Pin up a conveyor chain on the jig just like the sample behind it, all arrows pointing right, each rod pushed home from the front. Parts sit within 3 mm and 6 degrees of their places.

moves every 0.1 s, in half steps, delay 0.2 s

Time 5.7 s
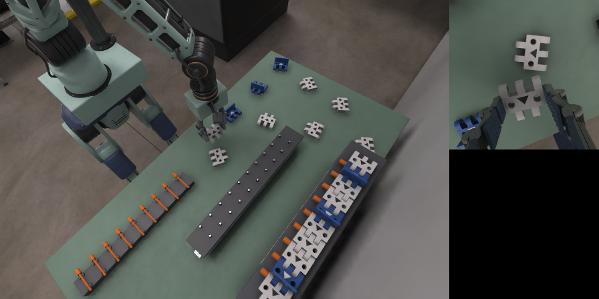C562 R479658354500600499426500433055e421521360

R572486489502426499500
R570484487499426498500
R570482487499426498500
R567480489500426500500
R568478491502426499500
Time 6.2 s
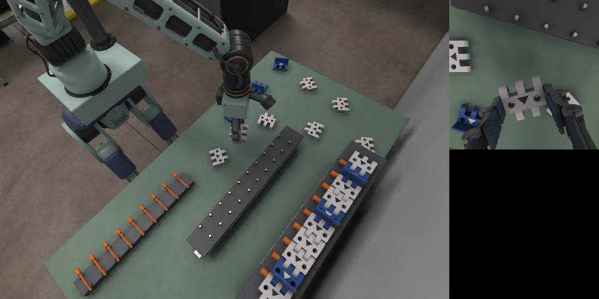C562 R498654350500600500488500401055e428530351

R570480493500426497500
R574484492499426498500
R579486488499430498500
R579490485499438498500e546564488
R569500485499460498500e543560497
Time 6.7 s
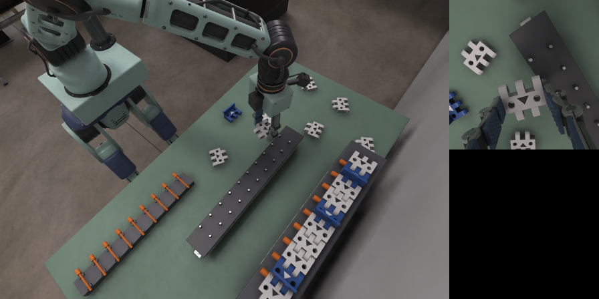C562 R518648347500600501555501417055e436542345

R554512489499482498500
R533522498
R512528503
R501520502
R498510501
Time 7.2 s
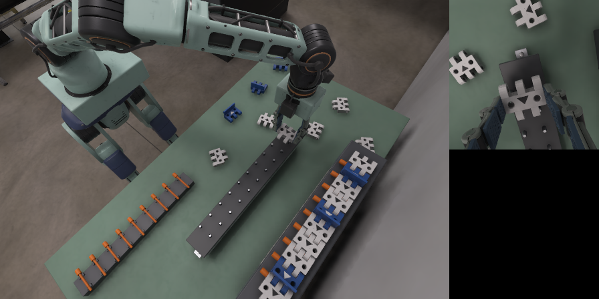C562 R532651345500600500575500434055e448557345

hold
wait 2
R498502501
R497504502
R498510501
R501514502
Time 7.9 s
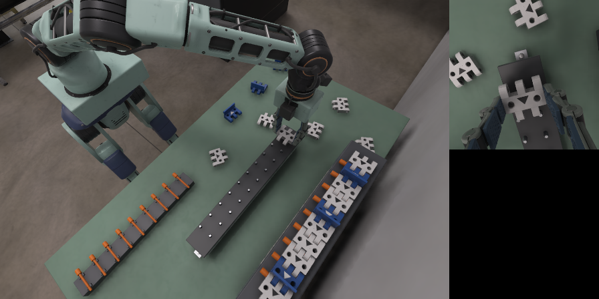C562 R532653345500600500575500434055e448557345

R501516502
R500514500
R500514500
R502512499
R502506499
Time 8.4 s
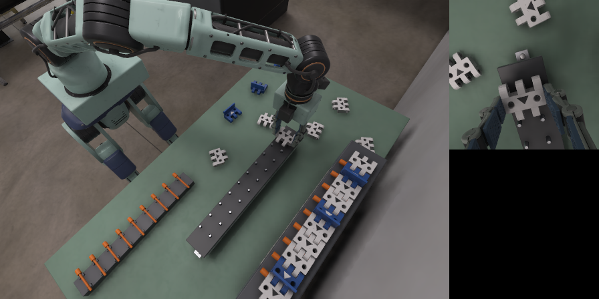C562 R532656345500600500575500433055e449559345

hold
hold
R503504500500500500517
hold
R500502500
hold
